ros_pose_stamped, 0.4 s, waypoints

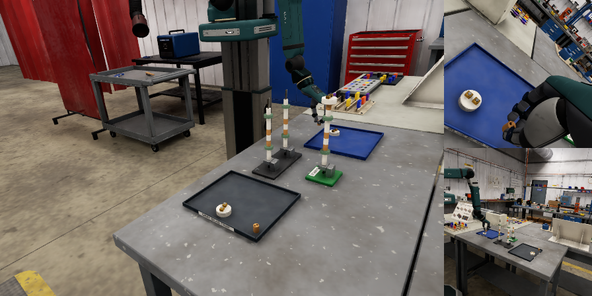R 160 523 82, 0 0 -100, 22 98 0, 7, tips 15 34 124, 21 58 125, 4 54 125. Base. Camera 1205 908 473, -69 -59 -42, -62 78 -8
pose: {position: {x: 0.1603, y: 0.5230, z: 0.0821}, orientation: {x: -0.109, y: -0.994, z: -0.001, w: 0.000}}
gripper: {position: 0.0070}
thumb: {thumb_x: 0.0150, thumb_y: 0.0340, thumb_z: 0.1244}
index: {index_x: 0.0215, index_y: 0.0583, index_z: 0.1252}
middle: {middle_x: 0.0041, middle_y: 0.0537, middle_z: 0.1247}
base: {forward: 0.0000, left: 0.0000, turn_left: 0.000}

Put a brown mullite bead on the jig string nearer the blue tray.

pose: {position: {x: 0.1608, y: 0.5234, z: 0.2333}, orientation: {x: -0.108, y: -0.994, z: 0.001, w: 0.001}}
gripper: {position: 0.0000}
thumb: {thumb_x: 0.0150, thumb_y: 0.0380, thumb_z: 0.1235}
index: {index_x: 0.0212, index_y: 0.0552, index_z: 0.1244}
middle: {middle_x: 0.0041, middle_y: 0.0539, middle_z: 0.1246}
base: {forward: -0.0002, left: 0.0000, turn_left: 0.000}
